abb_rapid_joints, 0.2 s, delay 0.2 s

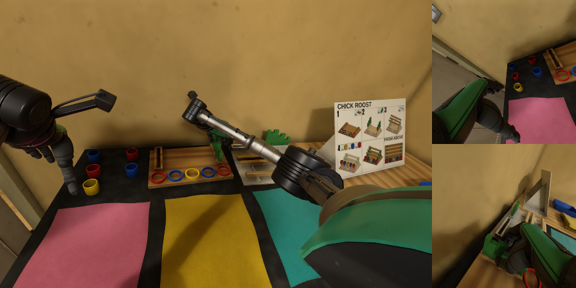R joints 64 43 -48 70 15 -103 123, 612 -478 887, 30 -18 -94, -32 -94 8, 28, tips 15 25 124, 21 68 125, 4 68 125, -12 69 122, -28 70 109. L joints 61 2 -40 100 13 -110 43, 538 -14 1006, 0 0 -100, -100 0 0, 96, tips 15 12 123, 21 -106 124, 4 -106 125, -13 -107 122, -28 -104 102. Torso joints 230. Base. Head -38 28. Camera 135 -56 1299, 62 -54 -56, -61 -79 9
T_ROB_R: MoveAbsJ [63.9,43.1,-48.3,69.5,15.4,-102.7,122.6], vmax, fine, tool0;
T_ROB_R: g_MoveTo 28.2;
T_ROB_R: Set_thumb [15.1,25.2,124.5];
T_ROB_R: Set_index [20.6,68.3,125.2];
T_ROB_R: Set_middle [4.0,68.5,125.3];
T_ROB_R: Set_ring [-12.5,68.7,121.6];
T_ROB_R: Set_little [-28.1,70.4,108.9];
T_ROB_L: MoveAbsJ [61.1,2.2,-40.0,99.9,12.7,-110.4,43.1], vmax, fine, tool0;
T_ROB_L: g_MoveTo 96.0;
T_ROB_L: Set_thumb [15.0,12.0,123.1];
T_ROB_L: Set_index [21.1,-105.7,124.2];
T_ROB_L: Set_middle [4.0,-106.2,125.3];
T_ROB_L: Set_ring [-12.6,-106.9,121.5];
T_ROB_L: Set_little [-28.1,-104.4,102.2];
Set_torso [230.3];
Set_base [0.0,0.0,0.0];
Set_head [-37.9,28.1];

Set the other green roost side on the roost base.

T_ROB_R: MoveAbsJ [67.0,44.9,-46.5,73.1,16.0,-106.4,118.0], vmax, fine, tool0;
T_ROB_R: g_MoveTo 28.5;
T_ROB_R: Set_thumb [14.8,24.7,124.5];
T_ROB_R: Set_index [20.6,68.4,125.2];
T_ROB_R: Set_middle [4.1,68.0,125.3];
T_ROB_R: Set_ring [-12.6,68.6,121.7];
T_ROB_R: Set_little [-28.0,70.4,108.9];
Set_base [0.0,0.2,0.0];
